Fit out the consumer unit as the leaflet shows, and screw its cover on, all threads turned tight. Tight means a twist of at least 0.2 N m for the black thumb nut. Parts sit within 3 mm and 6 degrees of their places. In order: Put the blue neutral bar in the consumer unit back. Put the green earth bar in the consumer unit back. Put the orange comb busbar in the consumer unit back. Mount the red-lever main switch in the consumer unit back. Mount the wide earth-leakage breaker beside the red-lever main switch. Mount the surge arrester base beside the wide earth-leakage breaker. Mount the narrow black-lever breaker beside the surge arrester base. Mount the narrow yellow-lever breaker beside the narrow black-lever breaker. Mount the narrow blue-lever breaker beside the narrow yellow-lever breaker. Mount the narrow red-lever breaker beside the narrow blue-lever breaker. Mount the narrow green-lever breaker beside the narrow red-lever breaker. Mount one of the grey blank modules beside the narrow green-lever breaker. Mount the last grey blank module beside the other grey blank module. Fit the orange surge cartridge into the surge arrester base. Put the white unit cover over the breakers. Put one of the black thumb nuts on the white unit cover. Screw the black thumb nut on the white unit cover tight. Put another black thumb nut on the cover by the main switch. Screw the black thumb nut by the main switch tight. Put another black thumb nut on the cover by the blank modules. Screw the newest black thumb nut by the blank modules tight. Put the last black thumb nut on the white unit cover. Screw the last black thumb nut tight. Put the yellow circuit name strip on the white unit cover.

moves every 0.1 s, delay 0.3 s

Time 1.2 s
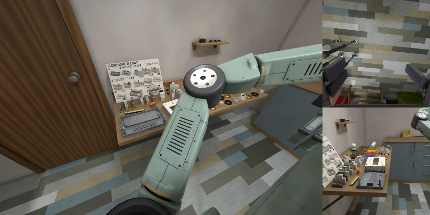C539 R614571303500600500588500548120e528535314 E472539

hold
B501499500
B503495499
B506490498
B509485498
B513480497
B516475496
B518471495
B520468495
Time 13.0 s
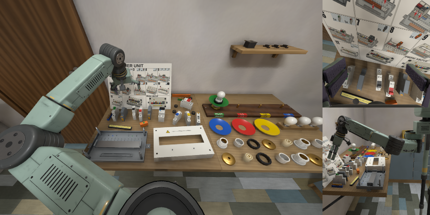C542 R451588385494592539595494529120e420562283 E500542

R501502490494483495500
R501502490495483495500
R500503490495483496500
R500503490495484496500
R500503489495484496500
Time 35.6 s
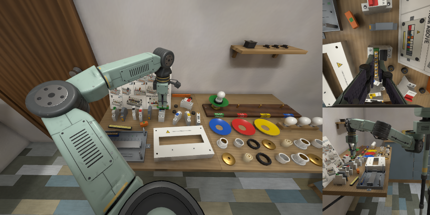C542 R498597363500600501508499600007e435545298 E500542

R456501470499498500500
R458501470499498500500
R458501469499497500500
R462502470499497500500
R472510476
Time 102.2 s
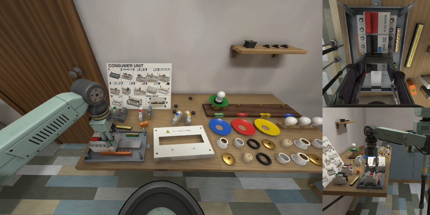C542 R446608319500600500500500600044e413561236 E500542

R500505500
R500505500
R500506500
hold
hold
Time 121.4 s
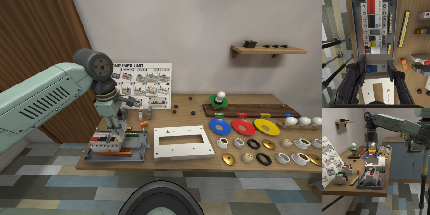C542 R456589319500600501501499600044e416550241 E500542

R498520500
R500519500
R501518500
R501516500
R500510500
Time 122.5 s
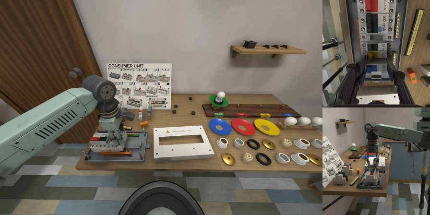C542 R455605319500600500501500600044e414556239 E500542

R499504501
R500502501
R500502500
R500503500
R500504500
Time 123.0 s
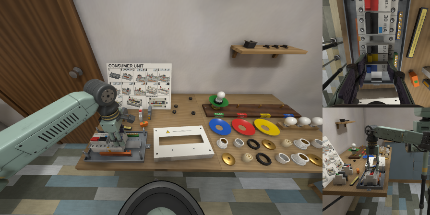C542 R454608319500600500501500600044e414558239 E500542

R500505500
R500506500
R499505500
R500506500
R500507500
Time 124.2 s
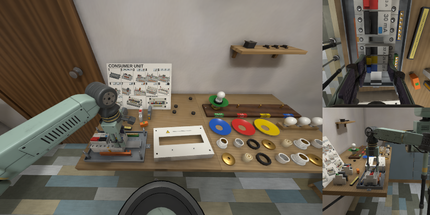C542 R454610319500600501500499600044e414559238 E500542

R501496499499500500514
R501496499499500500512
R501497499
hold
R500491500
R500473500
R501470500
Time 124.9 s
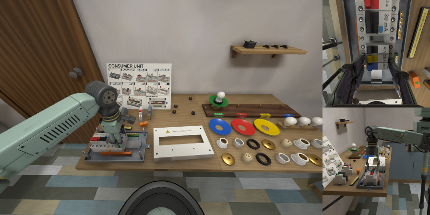C542 R455609319500600500500500600056e414559239 E500542

R501483500
R500496500
hold
hold
hold
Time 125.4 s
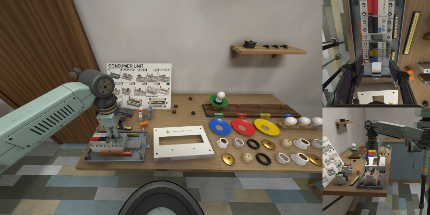C542 R455600319500600500500500600056e415554239 E500542

R505501519500500500504
R511501538500499500500
R514500547
R514498546501499500497
R513498544501499500500
R513499545
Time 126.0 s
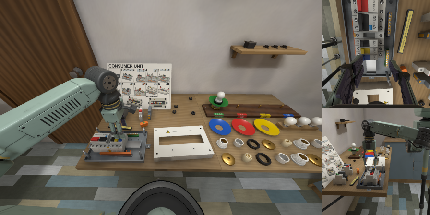C542 R458600329500600500500500600060e415552253 E500542

R513499546501499500500
R513498547
R513499546501499500500
R512501542
R508509531
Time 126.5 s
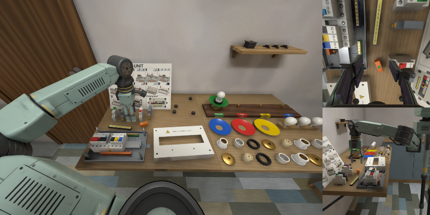C542 R464599353500600500498500600058e421550278 E500542

R504519517
R502528507
R501531502
R501525501
R500515501
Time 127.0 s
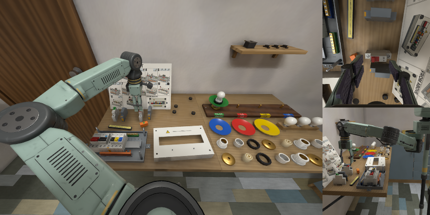C542 R469606369500600500497500600058e426553290 E500542

R500507500
hold
hold
hold
R500500500500500500460
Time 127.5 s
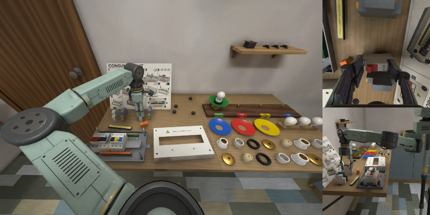C542 R469614370500600500497500600058e425557290 E500542

R499500501500500500460
R499500501500500500460
R500500500500500500460
R500500500500500500490
R500500500500500500490
R500500500500500500490
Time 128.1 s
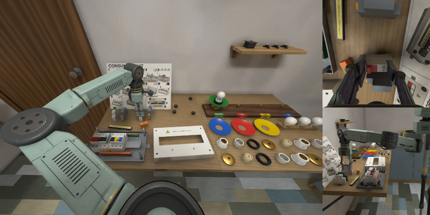C542 R469614370500600500497500600045e425557290 E500542

hold
hold
R500485500
R500470500
R501460499
R501459497
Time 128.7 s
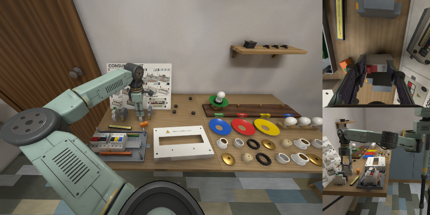C542 R469613370500600500497500600044e425556290 E500542

R501459496
R500460492
R497474477e497484480
R493490462
R492498454500501500500
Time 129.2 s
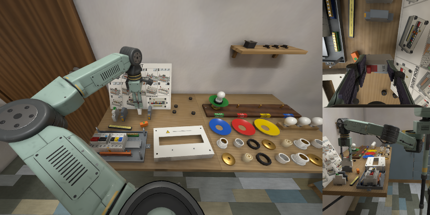C542 R469592368500600500498500600044e428546289 E500542

R492499453
R493500454499501500500
R493501454
R492502453
R491501453499501500500
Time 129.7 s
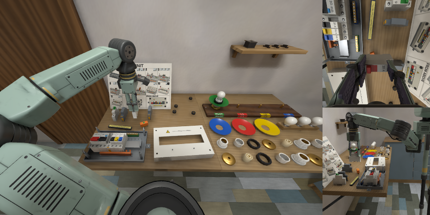C542 R466587348500600502499498600044e421544268 E500542

R491501451
R491502454499501499500
R493509472
R495518490
R496523499e497508496
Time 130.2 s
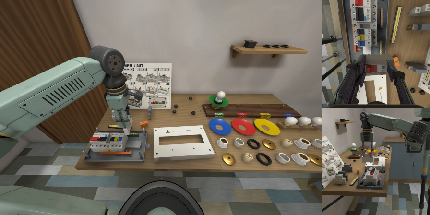C542 R462587323499600502500498600044e416548245 E500542

R496523500
R497520499
R499519500
R500518501
R501517501
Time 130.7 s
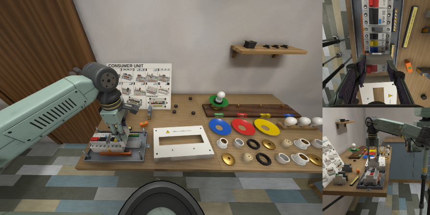C542 R459598319500600500500500600044e415554242 E500542

R501510500
R500503500
hold
hold
hold
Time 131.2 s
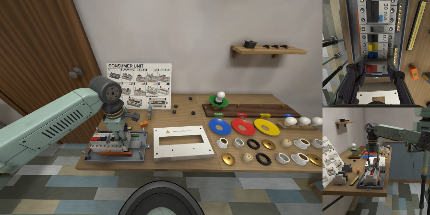C542 R459605319500600500500500600044e414558241 E500542

R499500500
R499504501
R499507501
R499506501
R499503501
R499502501
R500502500
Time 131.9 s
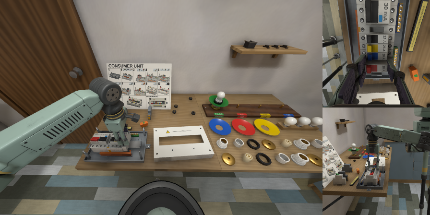C542 R459607319501600500500500600044e413559242 E500542

R500503500
R501504500
R501505500
R500506500
R499505500
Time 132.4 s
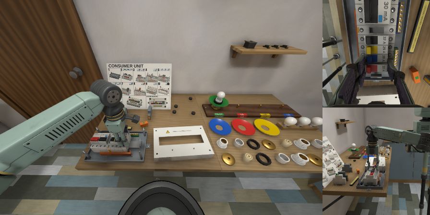C542 R459609319500600500500500600044e413559242 E500542

R499505500
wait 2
R500500500
R500496501
R500495501
hold
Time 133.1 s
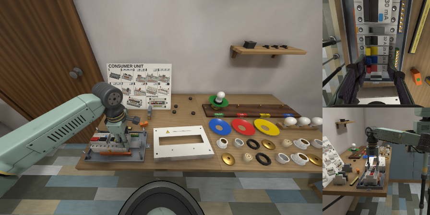C542 R459610319500600500500500600044e413560242 E500542

hold
R500495501500501500515
R500495501500501500512
R500496500500500500500
hold
R501491500
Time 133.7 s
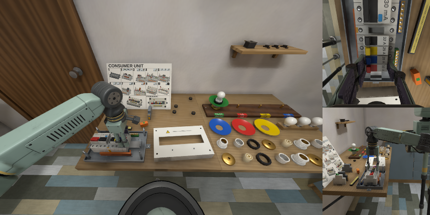C542 R459609319500600500500500600057e413559242 E500542

R501474501
R501471501
R500485500
R500497500
hold
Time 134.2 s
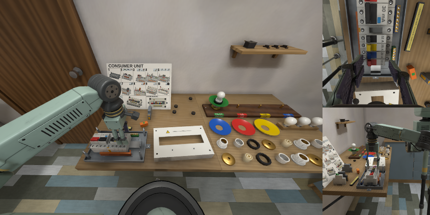C542 R459600320500600501500499600056e414556242 E500542

hold
R497500505500492500504
R494500509500484500500
R493499510500481500500
R494499510500481500497
R494500510500480500500
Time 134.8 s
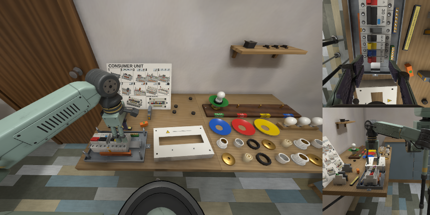C542 R458600321500600500492500600059e415554243 E500542

R494500510500480500500
R493500510500480501500
R494499510500481501500
R494499511501481500500
R494500510501481500500
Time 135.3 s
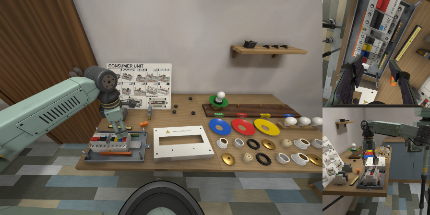C542 R455600326500600500457500591058e416549245 E500542

R494500510500481500500e499503507
R495500510500481500500e498507509
R494500510500481500500
R494500510500481501500
R494500510500481500500
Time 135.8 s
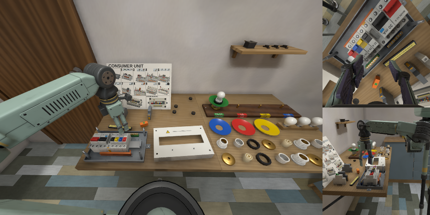C542 R451599332500600500426500567058e417548249 E500542

R494500510501481500500
R493500510501480500500e500499506
R493499511500480500500e497509510
R494500511500481500500
R494500511500481501500
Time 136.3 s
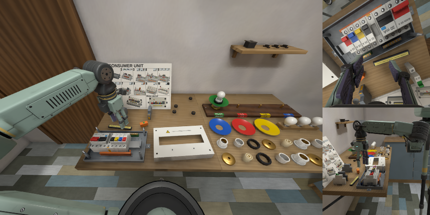C542 R448599337500600500409500541058e418545252 E500542

R494499510500481501500
R493499510500481500500
R493500511500480500500e502498507
R494500511501481500500e498506509
R494499510501481500500e496512510
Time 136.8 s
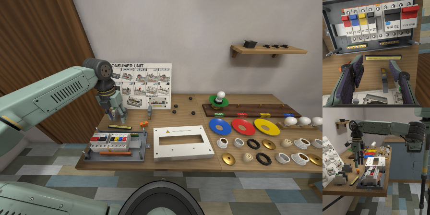C542 R444599343500600500400500502058e418545257 E500542

R494499510500481500500
R494500511500481500500
R494500511500481501500
R494500511500481501500
R494499510500481500500
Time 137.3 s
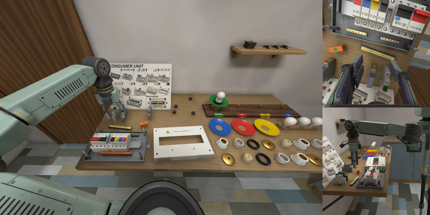C542 R441599348500600500405500470058e418548262 E500542

R493499510500480500500
R493500510500481500500
R494501510501481500500e501503508
R494500510501481500500e498512508
R494500510500481500500
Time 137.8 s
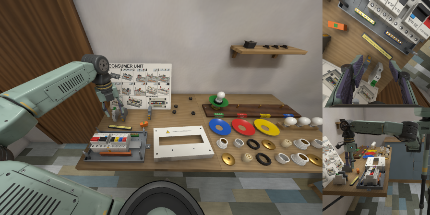C542 R438599354500600499423499436058e420545266 E500542

R494500510500481501500
R494500510500481501500
R494499511500481500500
R494500511500480500500
R494499511500481500500
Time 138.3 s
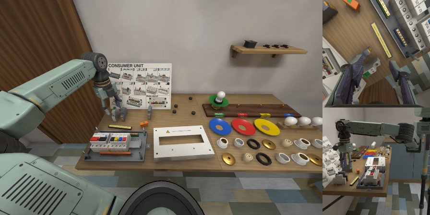C542 R435599359500600500448499415058e421546271 E500542

R494499510500481500500
R494500510501481500500
R494501510501481501500
R493502510500482501500
R494510510500488500500e500508510
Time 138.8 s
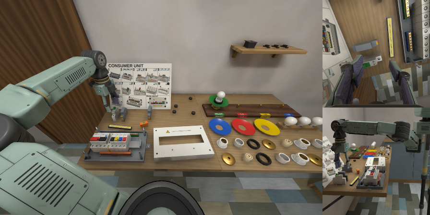C542 R431598364500600499481499402058e423545276 E500542

R495520509
R496529506
R498530502
R500523500
R500515499
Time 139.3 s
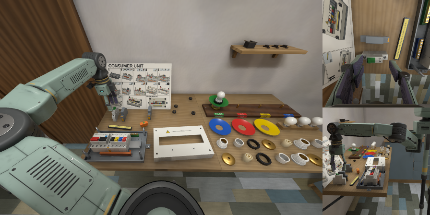C542 R428605369500600499502499400058e423549280 E500542

R500507499
hold
R500500500
hold
R500500501500500500460
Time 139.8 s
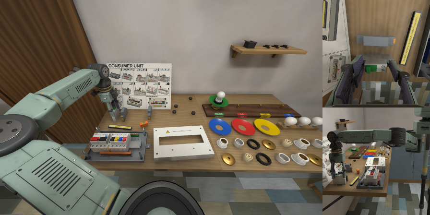C542 R428614369500600500502500400058e421552280 E500542

R500500501500500500460
R500500502500500500460
R500500501500500500460
R500500501500500500490
R500500500500500500490
R500500500500500500490
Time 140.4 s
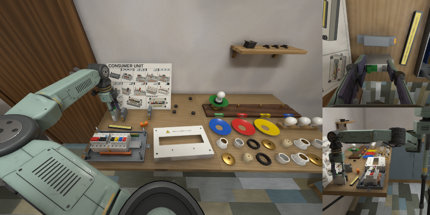C542 R428613370500600500502500400045e422552280 E500542

hold
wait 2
R501485500
R501470499
R500460498
R498458497
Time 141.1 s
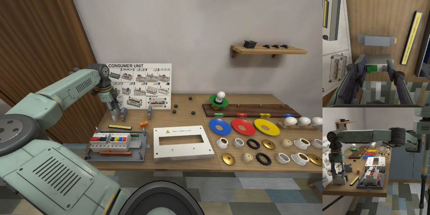C542 R428610370500600500502500400044e422551280 E500542

R499457497
R501461496499502500500
R505475494500508500500
R507492491500515500500
R508500489500519500500
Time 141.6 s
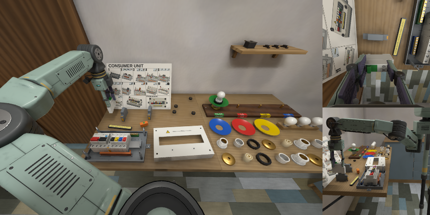C542 R428590369500600500501500400044e426542279 E500542

R507500488499519500500
R507500488500520500500
R507500489500520500500
R507500490500519500500
R508500489499519500500
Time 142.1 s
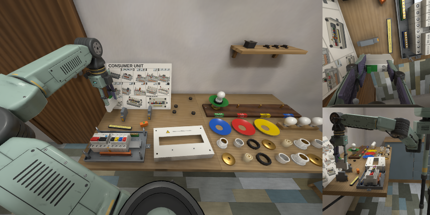C542 R432588363500600500469500405044e424542274 E500542

R508500489499519500500
R508500490500520500500
R507500490500520499500
R508500489500519499500
R508500489500519500500
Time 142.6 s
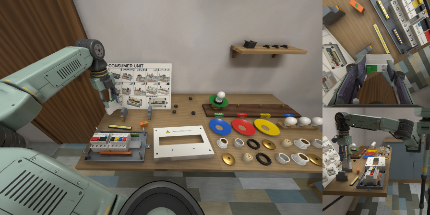C542 R436588358499600500438499422044e422543270 E500542

R508499489500519500500
R508499489499519500500
R509500489499520500500
R508500489500520500500
R508499489500519500500
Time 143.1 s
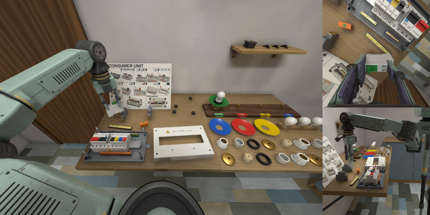C542 R440588352499600500414500448044e420545266 E500542

R508499489500519499500
R508500489499519499500
R508500489499519500500
R508500490500519500500
R508499490500519500500
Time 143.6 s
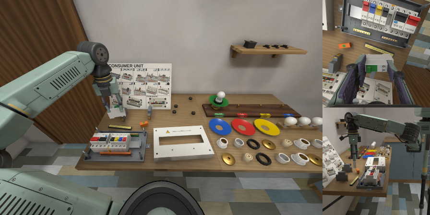C542 R444588346500600500402500482044e418548262 E500542

R507499490500519500500
R508500490500519500500
R508501490500519500500e501495492
R508501490499520500500
R508500489499519500500
